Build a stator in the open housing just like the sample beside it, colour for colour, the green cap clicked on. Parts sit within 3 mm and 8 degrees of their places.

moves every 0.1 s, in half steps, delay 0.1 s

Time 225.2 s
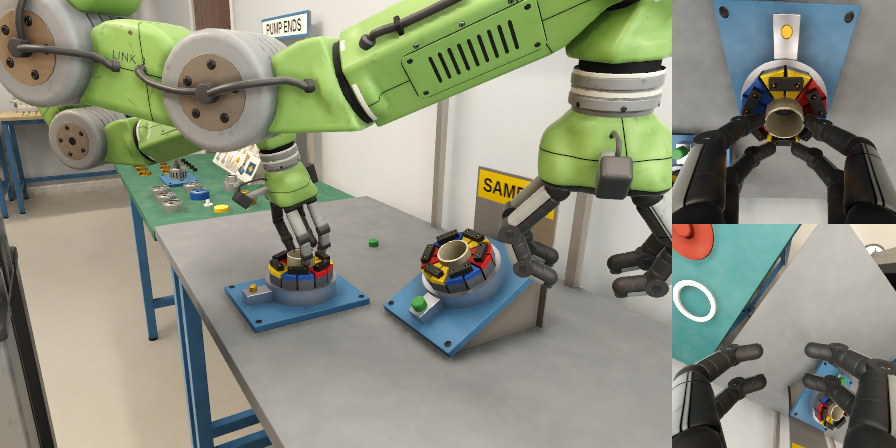C517 R552543351506599511407501536040t518472631i518528631m482527630r482473630e478505363 L488572448523597512452501588040t518528647i518472647m482483645r482516644e400528458

Lt500501500i500499500m500499500r500501500
Lt500502500i500498500m500498500r500502500
Lt500502500i500498500m500497500r500503500
Lt500505500i500495500m500492501r500508501
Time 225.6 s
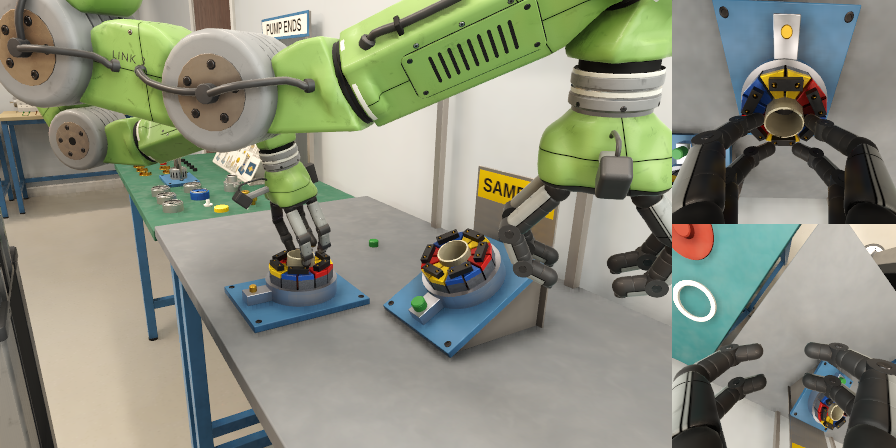C517 R552543351506599511407501536040t518472631i518528631m482527630r482473630e478505363 L488572448523597512452501588045t518530647i518470647m482482644r482518644e400528458

Lt500503500m500488502r500511502
Lt500501500i500498500m500489502r500511502
Lt500499499
L497496500t500496500i500503500m500503501r500497501
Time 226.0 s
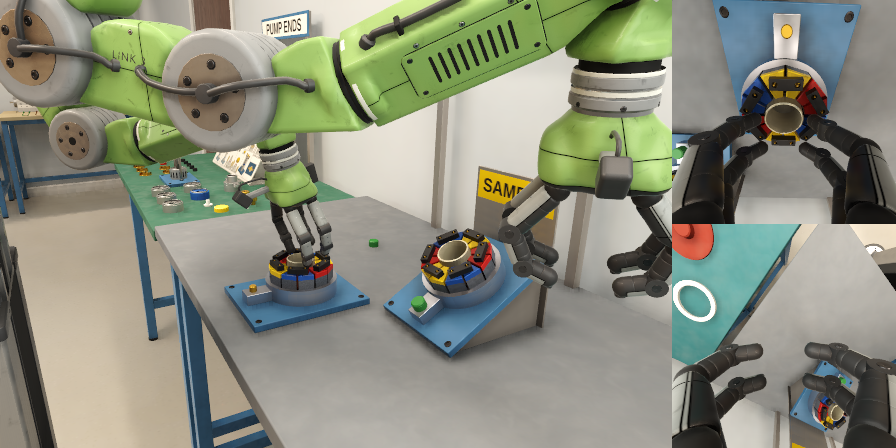C517 R552543351506599511407501536040t518472631i518528631m482527630r482473630e478505363 L488572448523597512452501588050t518533647i518467647m482471646r482529646e400528458

L499480504500502500500t500494500i500505500m500505500
L504462512500506500500i500505500r500495500
L510458527500522500500t500495500i500506500m500503500
L517466542500538500500t500498499i500503499m500503499r500497499
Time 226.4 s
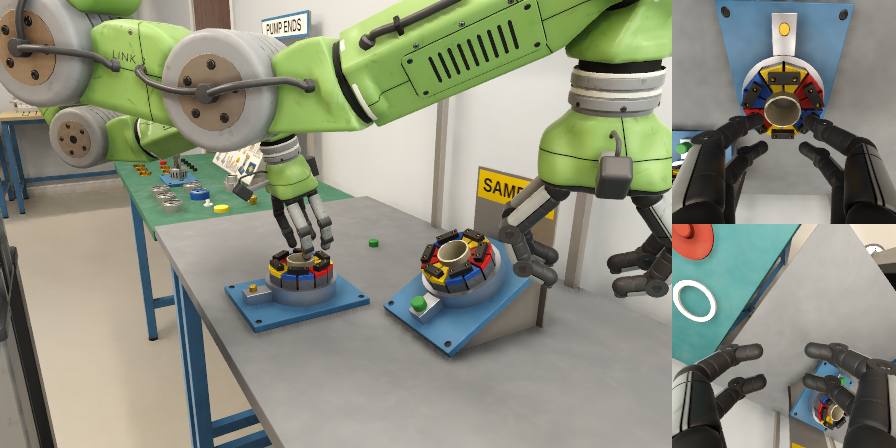C517 R552543351506599511407501536040t518472631i518528631m482527630r482473630e478505363 L489567449524597511456501590040t518527647i518471647m482474647r482525647e401526458

L522478555499552502500t500493498i500510497m500510497r500489497
L526486560499558502500t500498500i500502500m500502500r500498500
L527492558500562500500t500500501m500498501r500502501e526484499
L526496553503564500500
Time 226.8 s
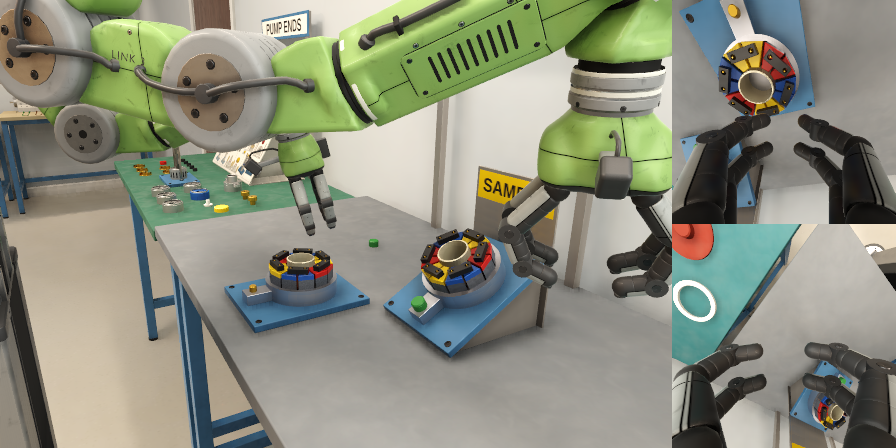C517 R552543351506599511407501536040t518472631i518528631m482527630r482473630e478505363 L494563460525597500492502600029t518522646i518477646m482480646r482520646e405524457

L523500548503564500500
L520500544502562501500t500501500
L519502543502562501500r500501500
L520504541500562500500
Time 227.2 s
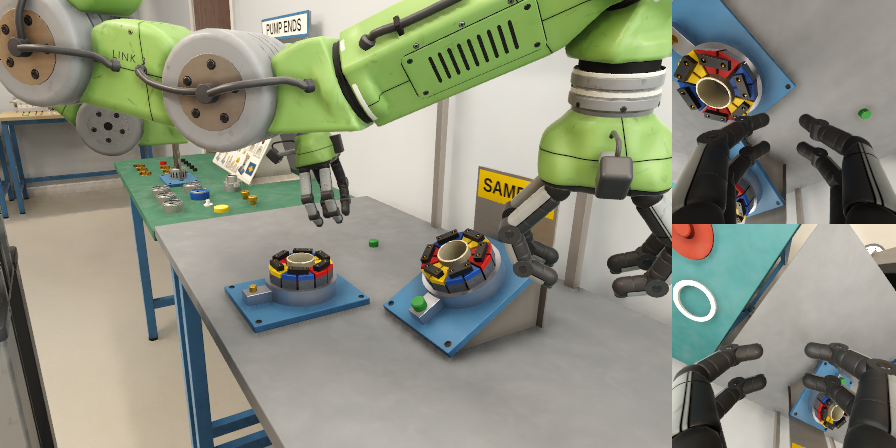C517 R552543351506599511407501536040t518472631i518528631m482527630r482473630e478505363 L499563469522597490537502593033t518524647i518476647m482476647r482524647e413521460

L522506542500564500500
L519506543503564500500
L519508543503562500500
L519510543503562500500
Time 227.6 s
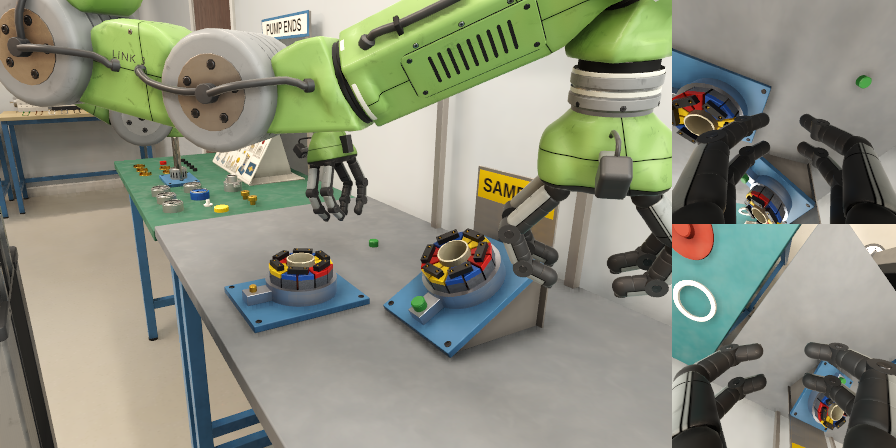C517 R552543351506599511407501536040t518472631i518528631m482527630r482473630e478505363 L502565477516597482570502571033t518525647i518476647m482476647r482524647e421519463

L520510541503562500500
L522510542503564500500
L523512541501564498500
L523514543501562498500
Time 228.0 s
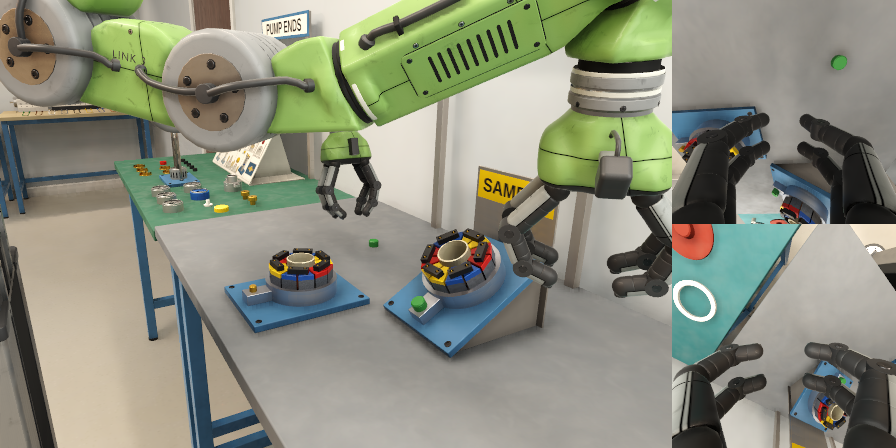C517 R552543351506599511407501536040t518472631i518528631m482527630r482473630e478505363 L507567487505597478596502527033t518525647i518476647m482476647r482524647e435513471

L525514545503562500500
L525516545503562500500
L524522546501560498500
L521528547502558497500
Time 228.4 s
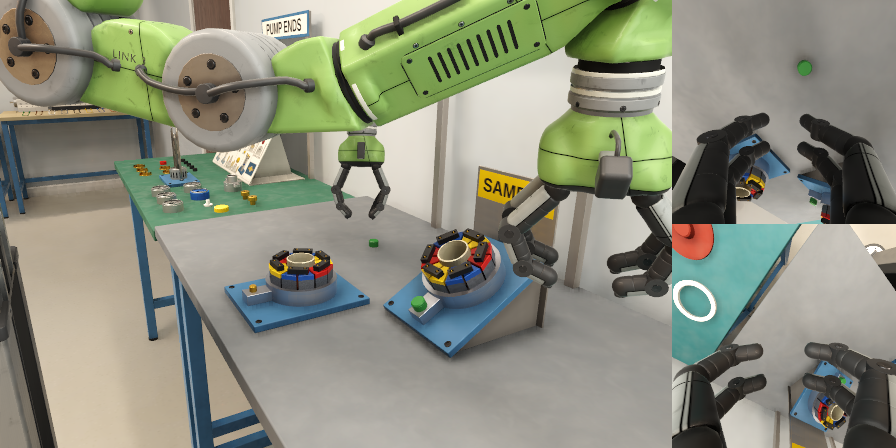C517 R552543351506599511407501536040t518472631i518528631m482527630r482473630e478505363 L512571496494597478598502483033t518525647i518476647m482476647r482524647e448507478

L519532538502550497500
L516536529502540497500
L510534517502526497500
L503530510501514498500
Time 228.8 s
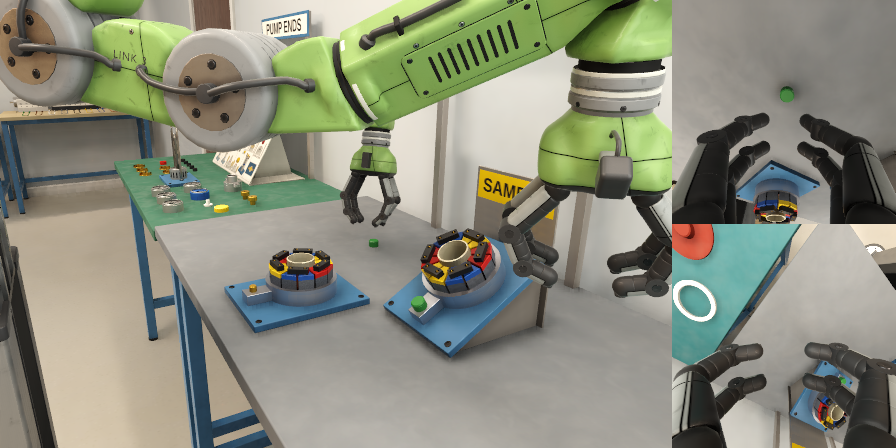C517 R552543351506599511407501536040t518472631i518528631m482527630r482473630e478505363 L516579504488598481587501451033t518525647i518476647m482476647r482524647e456504483

L498518503501506498500
hold
hold
hold
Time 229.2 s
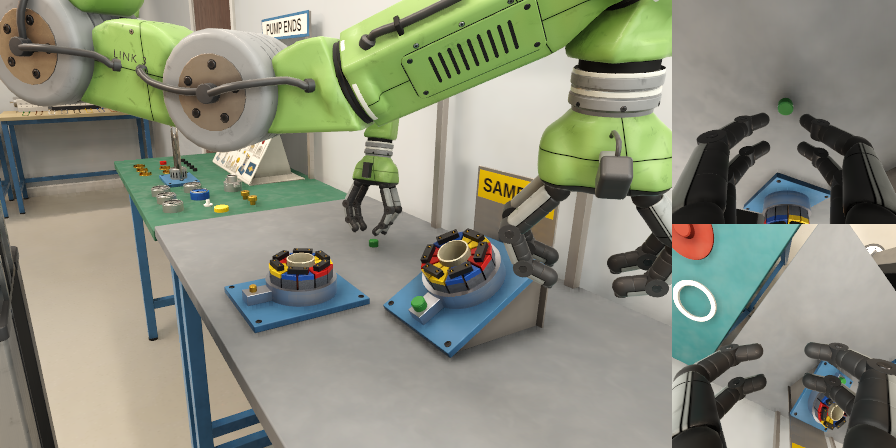C517 R552543351506599511407501536040t518472631i518528631m482527630r482473630e478505363 L516582505488598482585501447033t518525647i518476647m482476647r482524647e456504483

L498510499
L498520499
L498526499
L498524499
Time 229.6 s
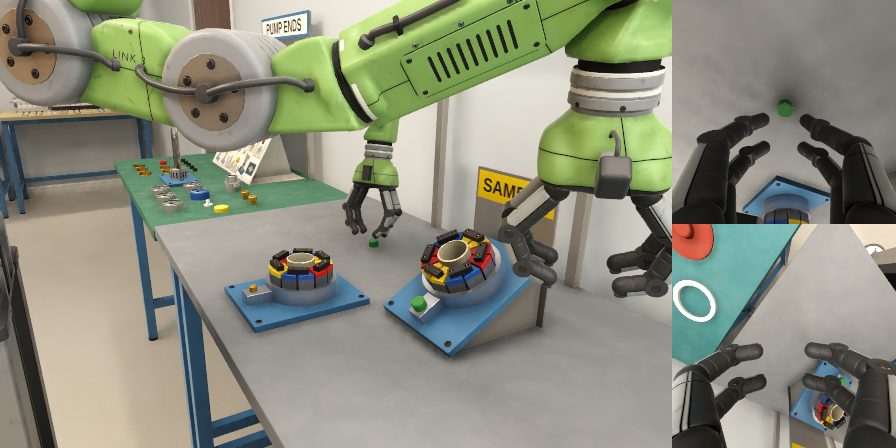C517 R552543351506599511407501536040t518472631i518528631m482527630r482473630e478505363 L516585505488598482585501448033t518525647i518476647m482476647r482524647e457506483

L497522498
L498516499
L500508500
Lt500497500i500503500m500503500r500497500
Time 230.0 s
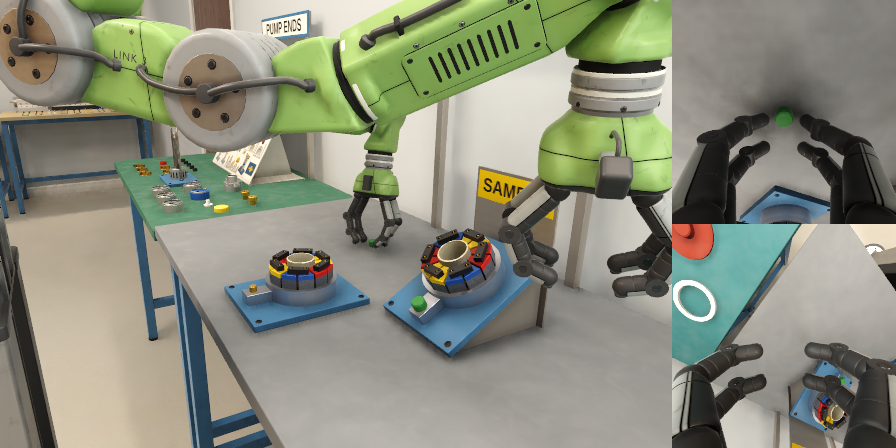C517 R552543351506599511407501536040t518472631i518528631m482527630r482473630e478505363 L517589504488598482585501448033t518525647i518476647m482476647r482524647e458507483

Lt500491500i500509500m500508500r500491500
Lt500495500i500504500m500503500r500497500
Lt500495498i500508498m500508498r500492498
Lt500490496i500515495m500515495r500485495
